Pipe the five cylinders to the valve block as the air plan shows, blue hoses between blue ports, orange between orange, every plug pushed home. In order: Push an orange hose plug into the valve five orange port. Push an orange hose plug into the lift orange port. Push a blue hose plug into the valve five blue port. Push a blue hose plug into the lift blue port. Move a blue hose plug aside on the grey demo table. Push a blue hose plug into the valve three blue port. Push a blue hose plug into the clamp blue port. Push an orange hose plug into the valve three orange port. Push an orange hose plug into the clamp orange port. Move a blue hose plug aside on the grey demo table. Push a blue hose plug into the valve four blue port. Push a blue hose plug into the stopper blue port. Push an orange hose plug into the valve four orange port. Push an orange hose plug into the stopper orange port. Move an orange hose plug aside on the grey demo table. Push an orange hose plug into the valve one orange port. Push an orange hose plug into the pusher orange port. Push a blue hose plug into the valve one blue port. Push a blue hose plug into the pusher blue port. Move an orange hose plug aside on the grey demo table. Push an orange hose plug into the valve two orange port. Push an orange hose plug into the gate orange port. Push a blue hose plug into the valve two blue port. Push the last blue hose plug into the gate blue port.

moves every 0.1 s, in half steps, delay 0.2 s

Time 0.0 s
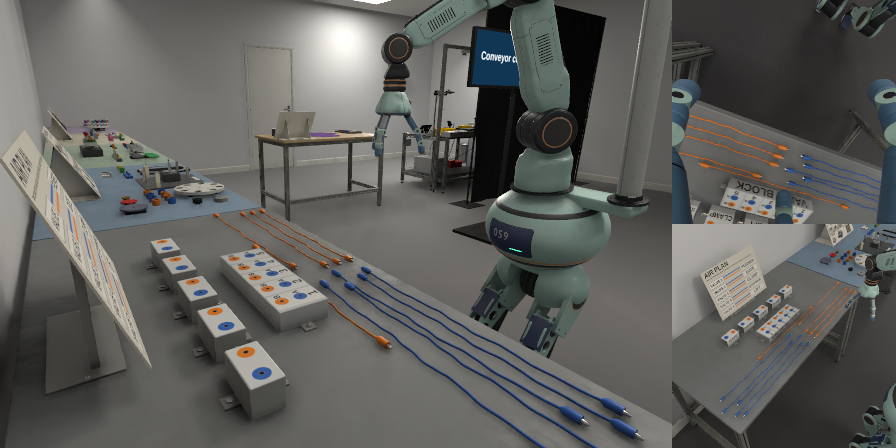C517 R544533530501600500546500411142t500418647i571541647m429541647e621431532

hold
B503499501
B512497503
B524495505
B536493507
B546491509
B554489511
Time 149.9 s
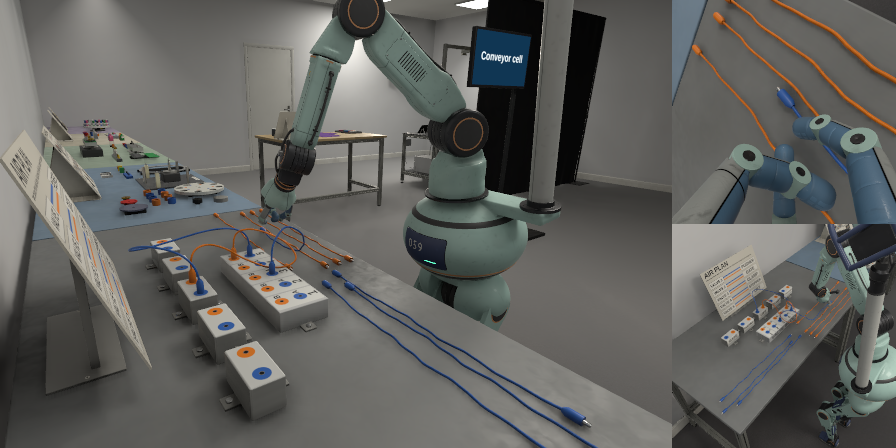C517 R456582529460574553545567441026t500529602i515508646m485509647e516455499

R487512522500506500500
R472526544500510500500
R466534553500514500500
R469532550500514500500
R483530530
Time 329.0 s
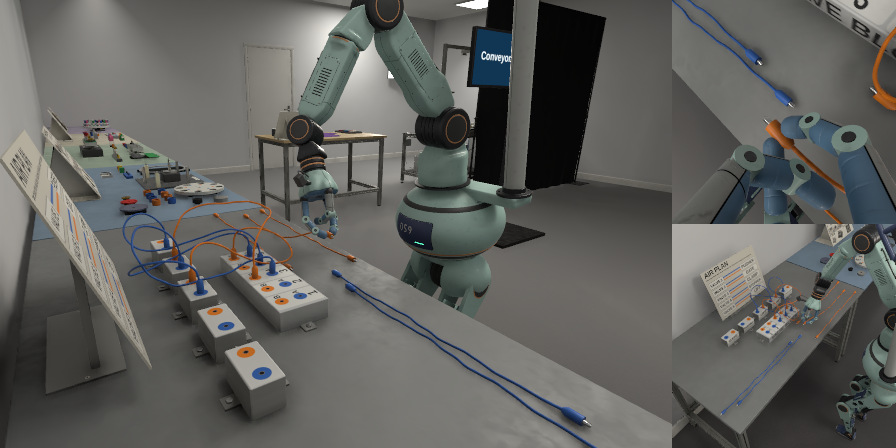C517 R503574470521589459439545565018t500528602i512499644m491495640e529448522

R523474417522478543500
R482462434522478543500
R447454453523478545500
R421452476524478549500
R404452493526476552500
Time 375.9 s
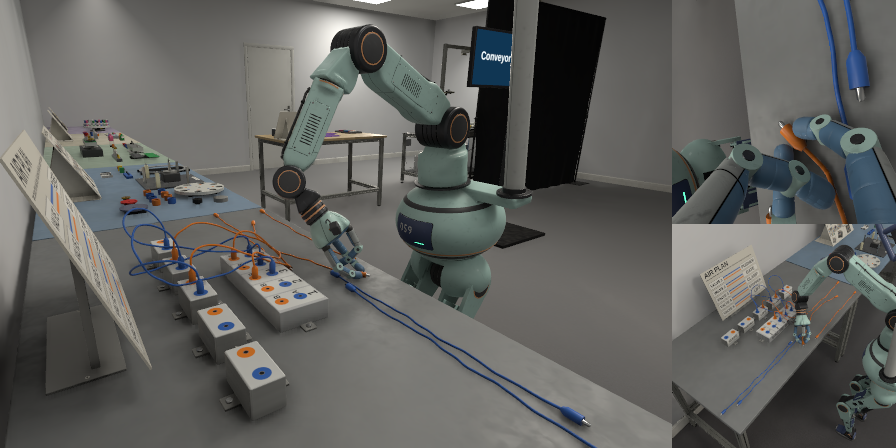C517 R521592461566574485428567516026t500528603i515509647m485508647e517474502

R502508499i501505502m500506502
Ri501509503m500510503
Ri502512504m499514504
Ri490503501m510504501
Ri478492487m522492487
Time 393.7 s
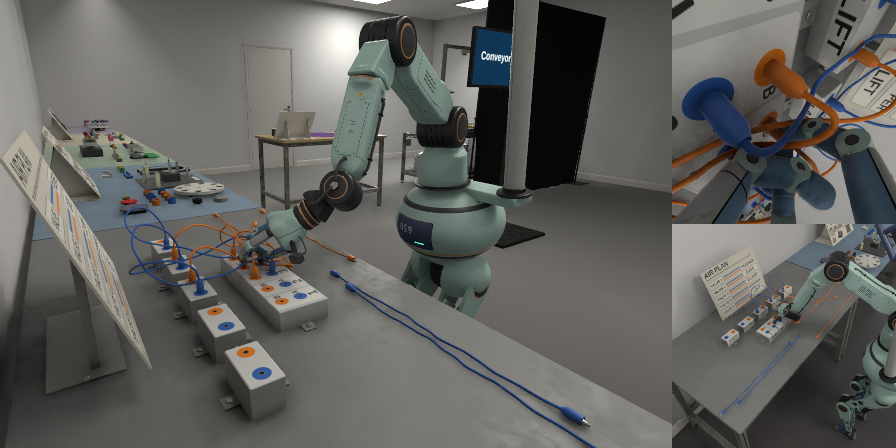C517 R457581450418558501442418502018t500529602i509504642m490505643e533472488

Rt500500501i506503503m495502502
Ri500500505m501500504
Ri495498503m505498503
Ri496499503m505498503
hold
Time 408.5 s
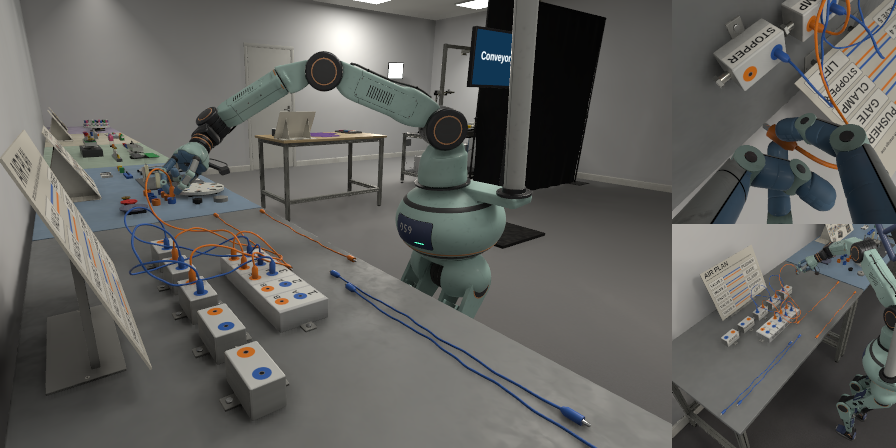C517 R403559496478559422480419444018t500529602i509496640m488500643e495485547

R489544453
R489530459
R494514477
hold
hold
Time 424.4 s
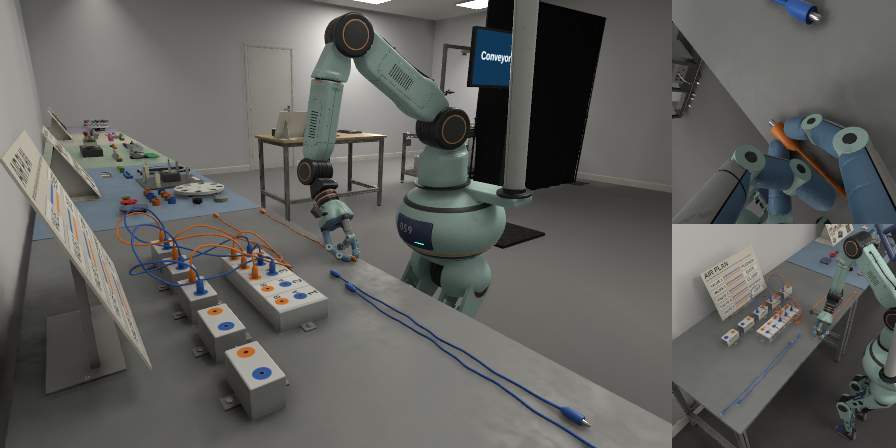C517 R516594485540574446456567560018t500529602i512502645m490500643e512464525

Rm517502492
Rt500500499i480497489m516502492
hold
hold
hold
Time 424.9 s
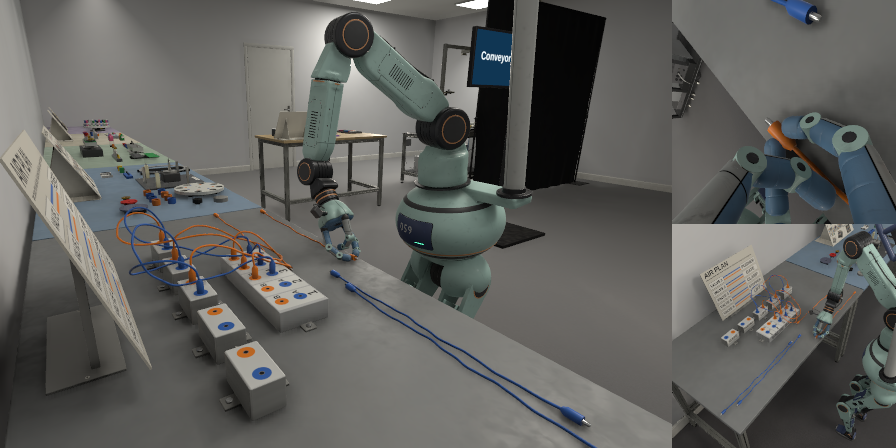C517 R516594485540574446456567560018t500529602i512500644m491497641e512464525

R499472498
R502444493
R522440466
R540452434
R554472410499500498500
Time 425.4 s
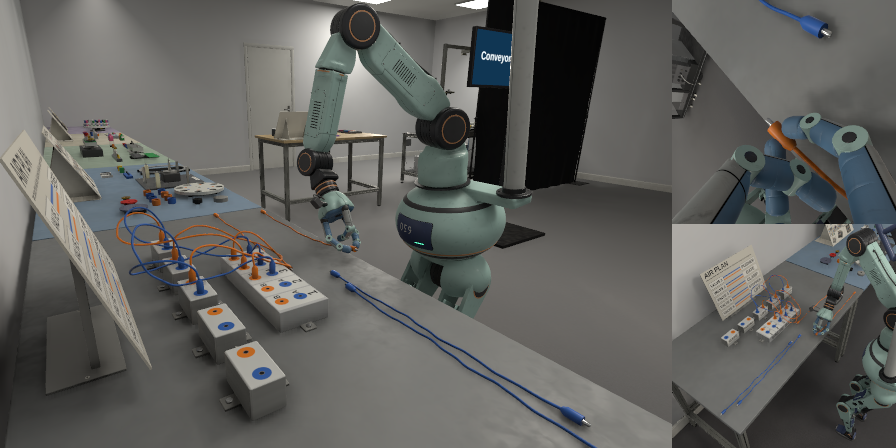C517 R516587484539574446456567560018t500529601i512500644m490497641e516459526

R561490399497502499500
R563498394497502499500
R565500393497502497500
R565500393
R563500394497502499500
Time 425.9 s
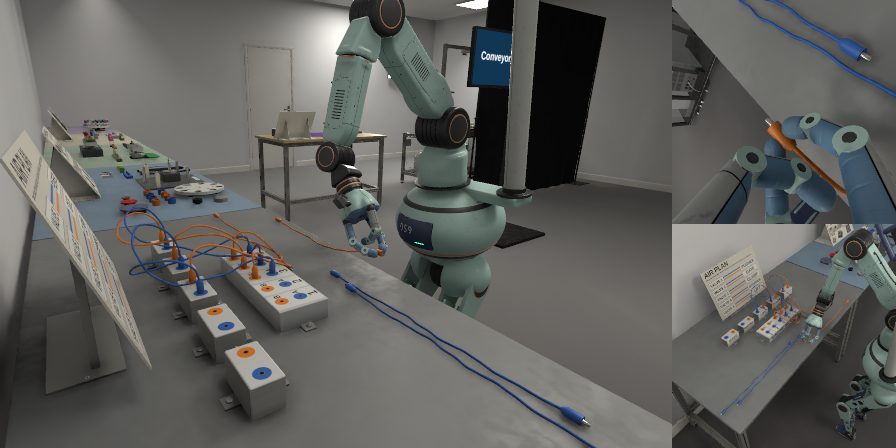C517 R531581458540574445457568560018t500529601i512500644m490497641e528453513

R563500394496502499500
R565500393
R563500394497502499500
R563500392497502499500
R563500392496502499500
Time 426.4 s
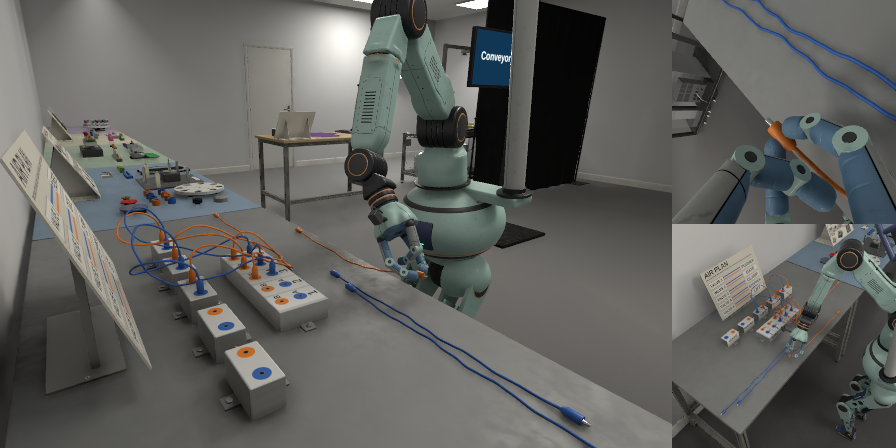C517 R549581428540572444458569559018t500529601i512500644m490497641e539457498

R563500392
R564500391497502499500
R561500394497504499500
R558506402496504499500
R551516413
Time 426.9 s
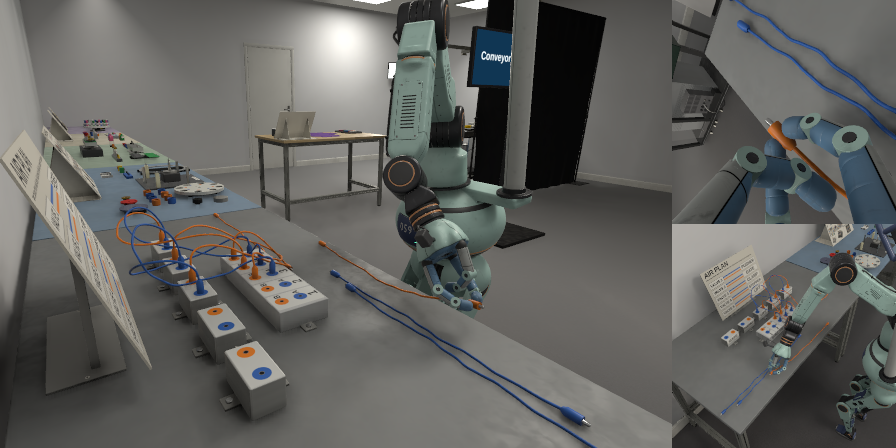C517 R566581399541571442460570559018t500529601i512500644m490497641e550464484

R538534435497502499500
R526546454
R515546471
R507536485
R504520494
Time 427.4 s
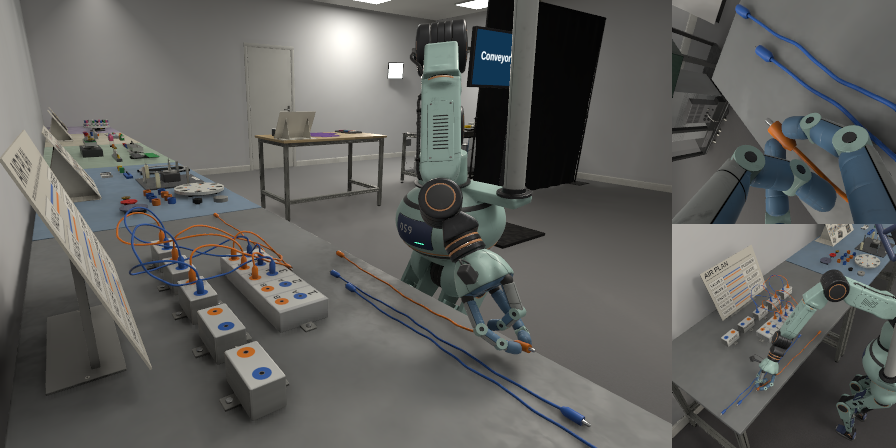C517 R577589381540570441461572558018t500529601i512500644m490497641e558476473

hold
hold
hold
Ri510506499m488507501
Rt500500501m489506500
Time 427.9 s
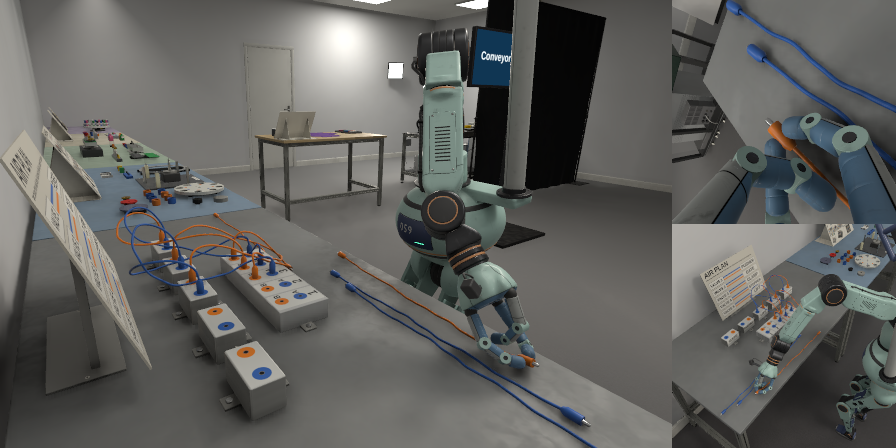C517 R577592379540570440461572558018t500529601i512500644m490497641e559480470

Ri510505498m489506499
Ri505504501m492506503
Ri498502503m500505505
Ri495502504m506503504
Ri494501502m506502503
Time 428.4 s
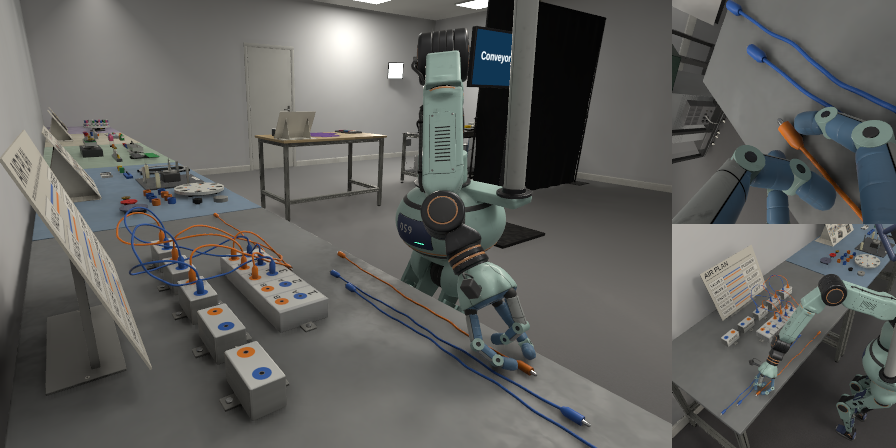C517 R577592379540570440461572558033t500529602i522507643m478505642e558480470

Ri496501501m505501501
Rm502501501
hold
hold
R499464498500490500500
R497426497498478501500
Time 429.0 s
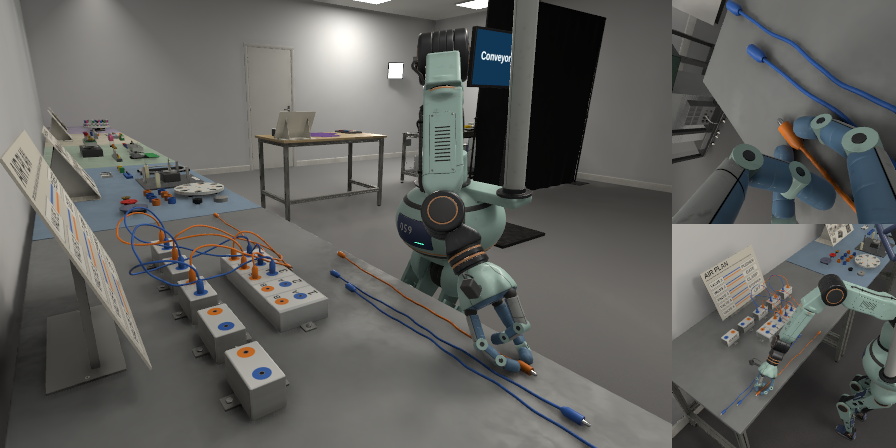C517 R577592379540570440461572558027t500529602i516509646m484509646e558480470

R491402505498456501500
R483402519498436501500
R462428548501426502500
R443458576501422502500
R435480590501422502500
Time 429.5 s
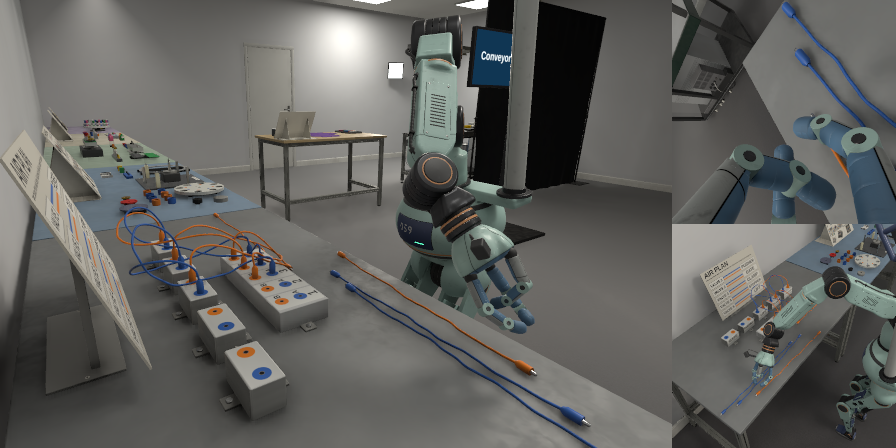C517 R576573381556569454445572542027t500529602i515509646m485509646e555474475

R436490594500422500500
R439496595500422500500
R439500595501422502500
R439502595501422502500
R437502596501420502500
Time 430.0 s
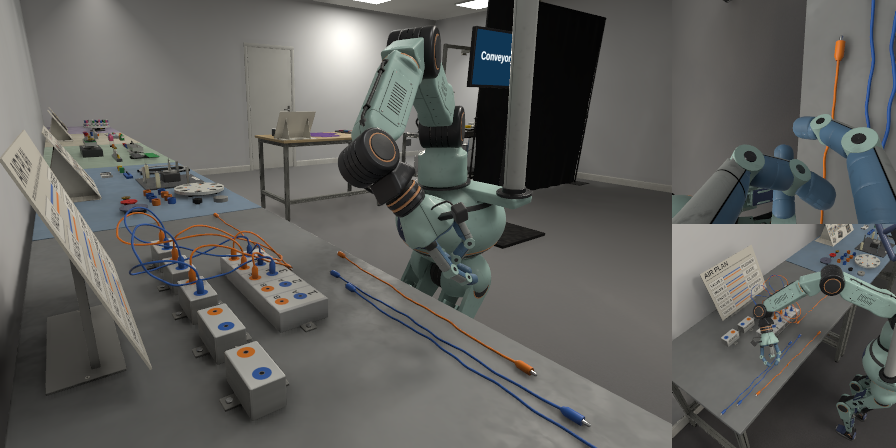C517 R561567406571571500429570495027t500529602i515509646m485509646e544479476

R440502597501420502500
R441500596501422502500
R442500598501422504500
R443500595501422504500
R444502597501420502500
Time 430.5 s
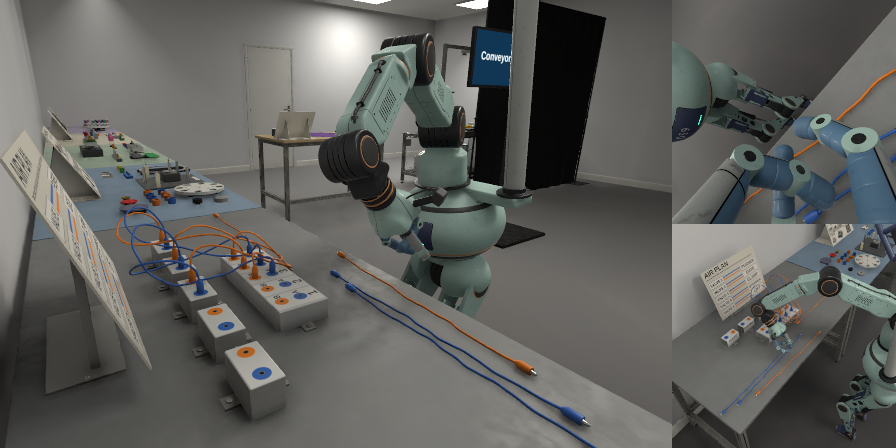C517 R544567434552573544448568448027t500529602i515509646m485509646e542481477

R442504598501420502500
R442508598499422504500
R444514597499422504500
R451528593501424502500
R457540582501430502500
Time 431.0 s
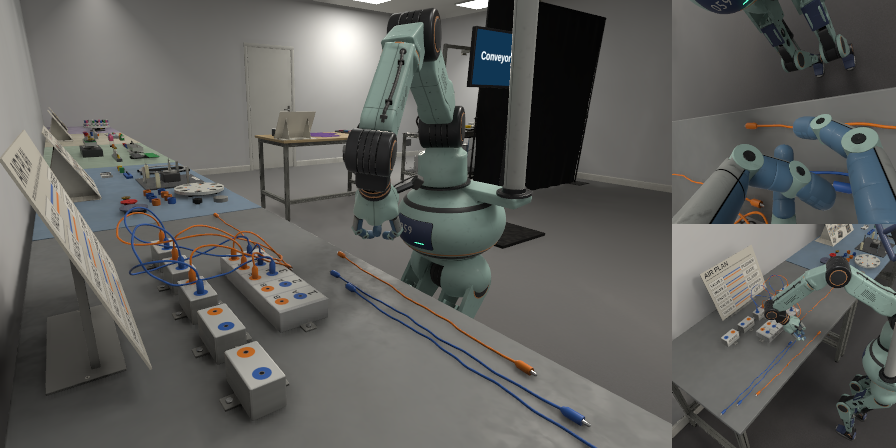C517 R527568461509574566493567426027t500529602i515509646m485509646e546468483

R467552561499442503500
R479560542498458501500
R488556530500476500500
R489544521
R493524511
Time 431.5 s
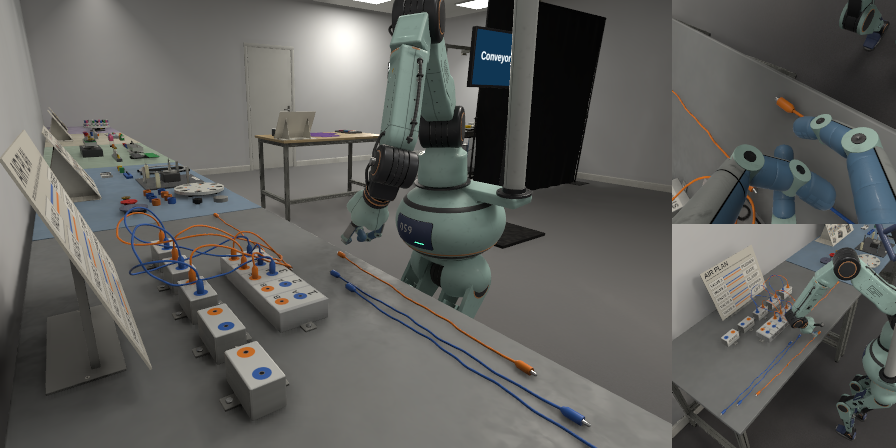C517 R516580480472575560532567433027t500529602i515509646m485509646e548460488

hold
R501502502
hold
R499502503
R491504516500498500500
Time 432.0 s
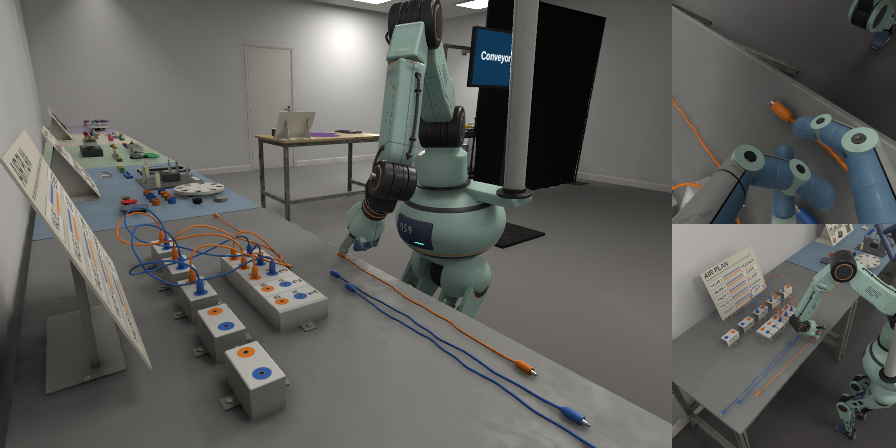C517 R514586483469574559535567434027t500529602i515509646m485509646e547463486

R483510530500494500500
R477512536500492500500
R479514535500492500500
R489520521
R496526508
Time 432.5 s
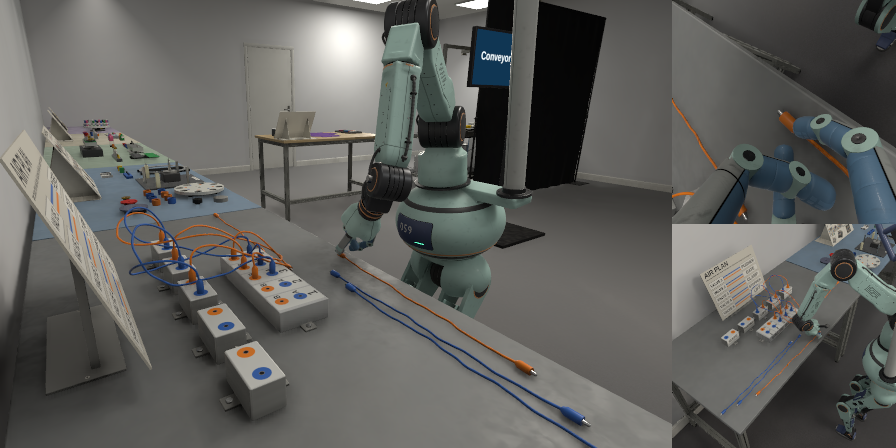C517 R511588488467574558537567435027t500529602i515509646m485509646e544463488

R500528500
R500524500
R500514500
Ri500504502m500504502
Ri501508504m499509504
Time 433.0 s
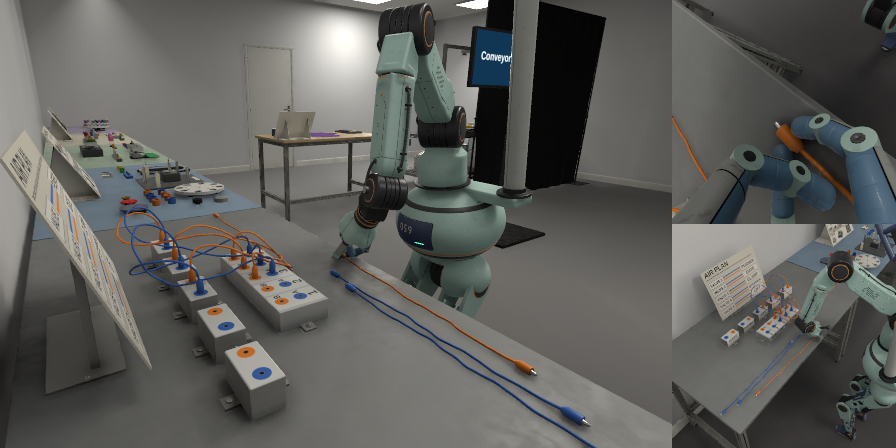C517 R510594491466574558538567436024t500529602i515506645m485506645e542466486

Ri501512505m499513505
Ri502515505m499516505
Ri503518504m498520504
Ri504521503m497522503
hold
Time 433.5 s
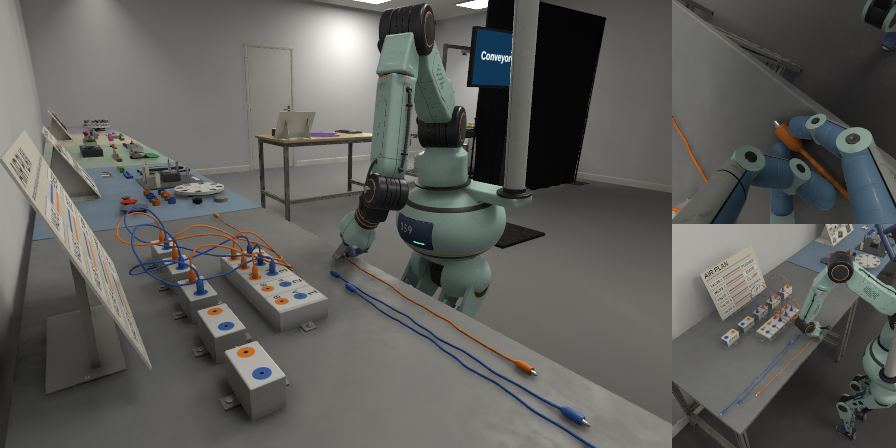C517 R510593491466574558538567436023t500529602i514506647m486506647e542466486

hold
hold
Ri496497500m504497500
Ri481489488m519489488
Rm518490489
Ri485495491m515495491
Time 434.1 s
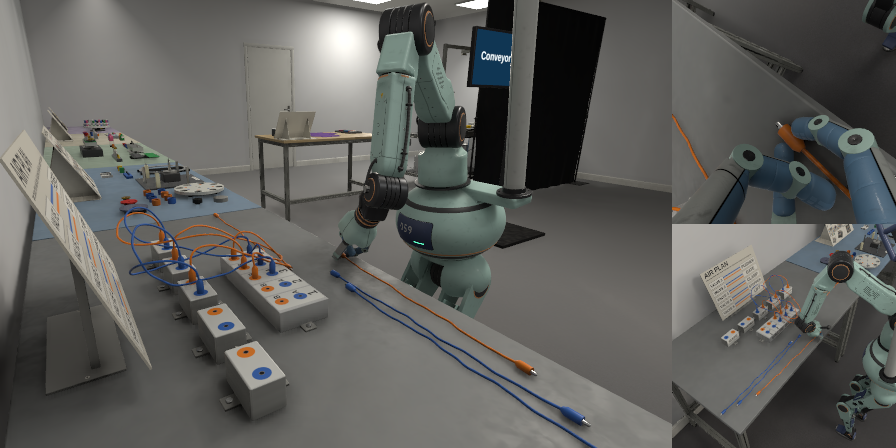C517 R510593491466574558538567436024t500529602i514507647m486507647e542466486

Ri486498493m515498493
Rm515498493
Ri486497493m515497492
hold
hold
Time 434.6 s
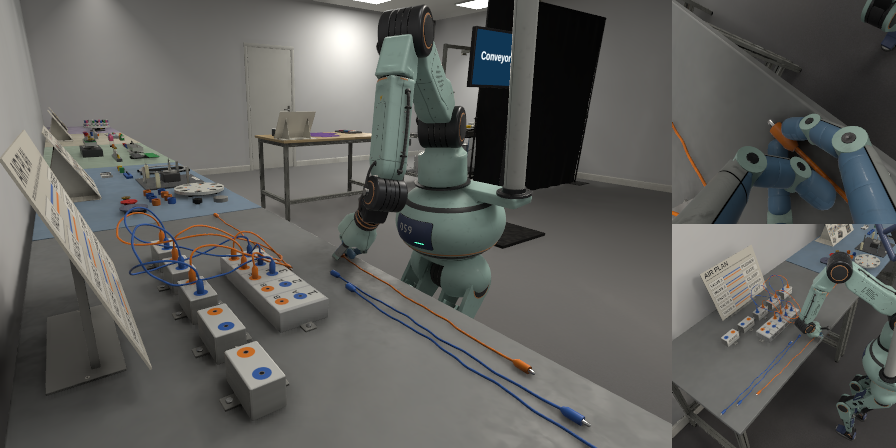C517 R510595491466574558538567436018t500529602i511500644m488500644e542467486

Ri481496488m519496488
Ri480496487
hold
Ri481498489
hold
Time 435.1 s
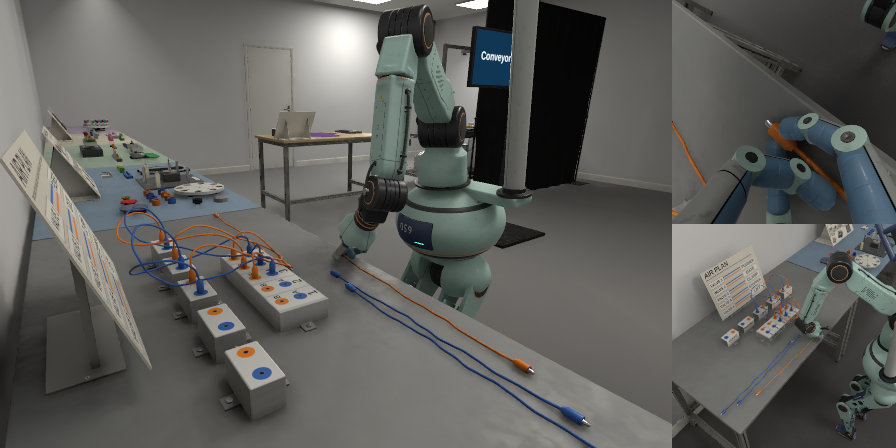C517 R510594491466574557538567436018t500529602i511498642m489499643e542467486

hold
hold
hold
hold
R500474500
R499446498497500499500
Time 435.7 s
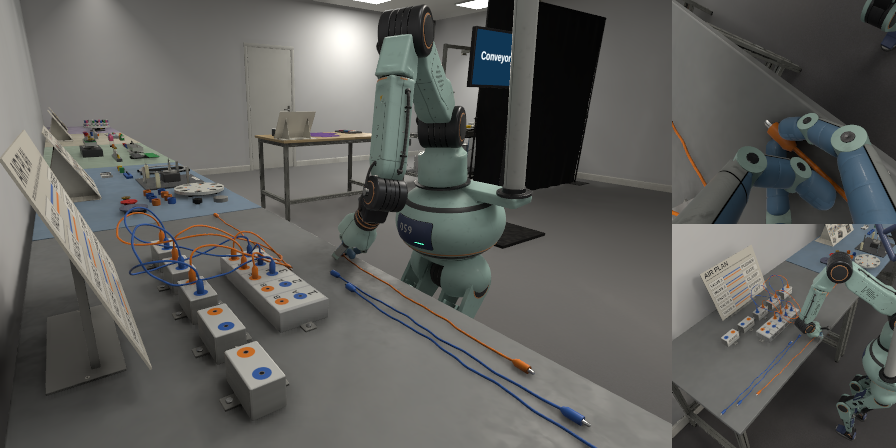C517 R510594491466574557538567436018t500529602i511498642m488499643e542467486

R496422495481504494500
R493410488462510490500
R482412462448514485500
R471424434440516482500
R463442411437518480500
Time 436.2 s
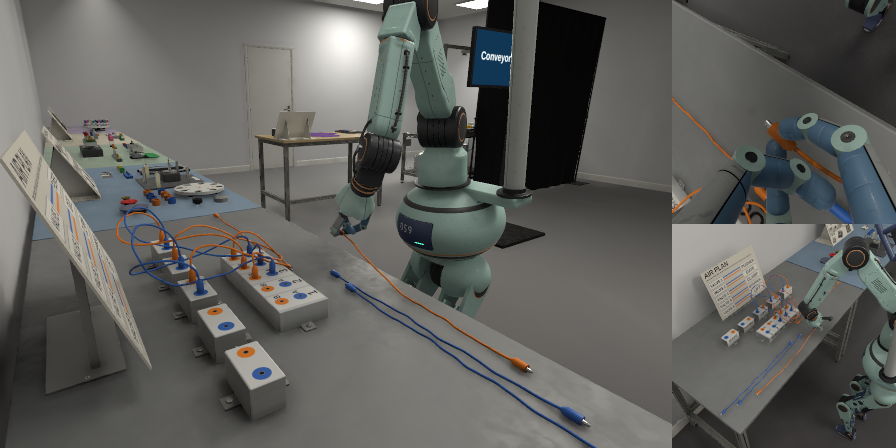C517 R509577488472586543538551423018t500529602i511498642m488499643e546452499

R460456404436516481500
R457464399434516482500
R457468401434518482500
R459474406438516482500
R461476410441514483500
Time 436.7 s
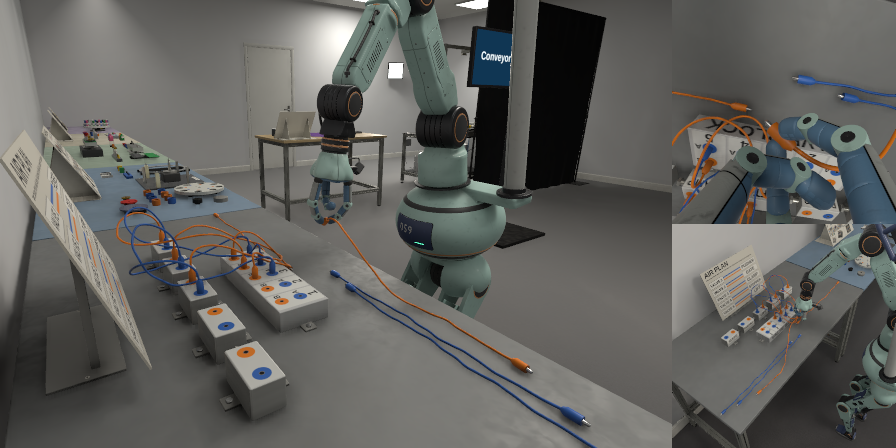C517 R499564463491599489527492404018t500529602i510498642m488499643e546441516

R464478413441514483500
R464480413441516483500
R464488409441516483500
R464496400438516482500
R465516404446514486500
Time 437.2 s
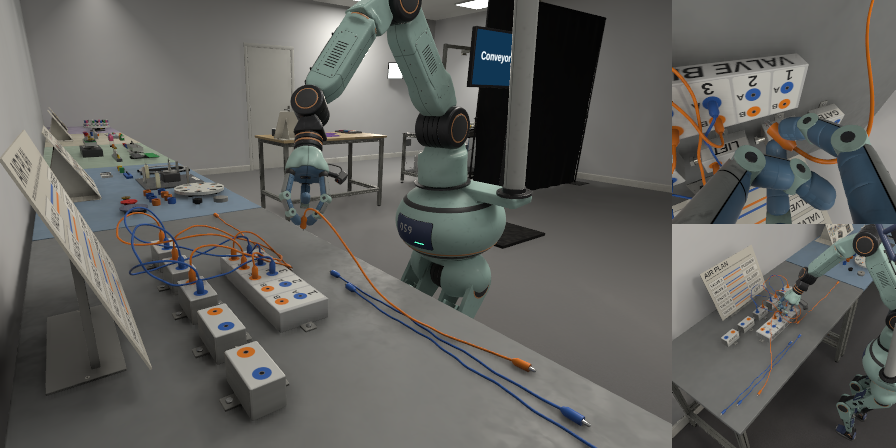C517 R489557437499580440509440421018t500529602i510498642m488499643e538445516

R472546419470506494500
R484568440
R494576462
R501572478
R502562489
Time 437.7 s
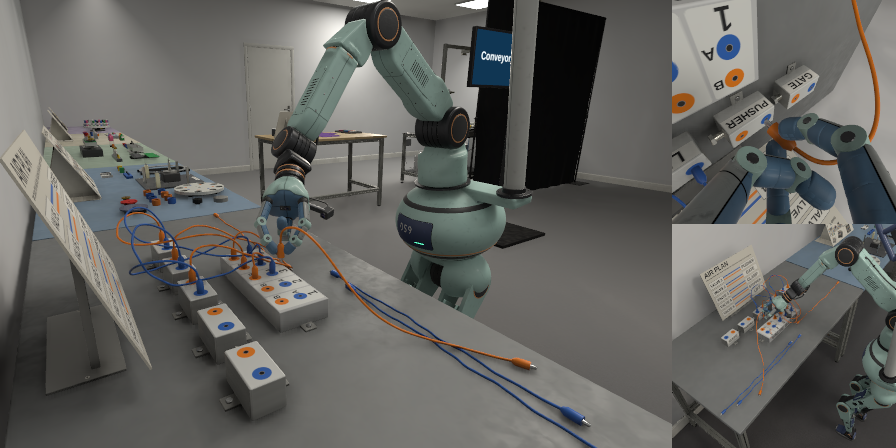C517 R482565416499559419499419441018t500529602i510498642m488499643e526461506

R504546492
R503522497
hold
hold
hold
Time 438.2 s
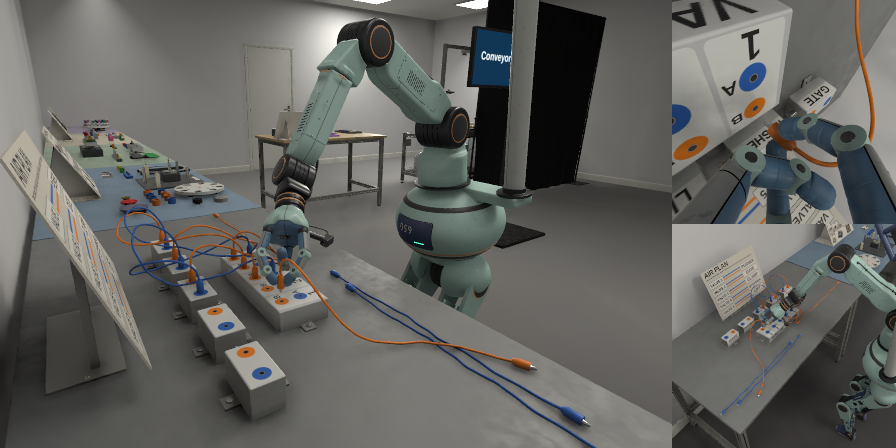C517 R482577413499558419499419442018t500529602i510498642m488499643e521471500

hold
hold
hold
hold
hold
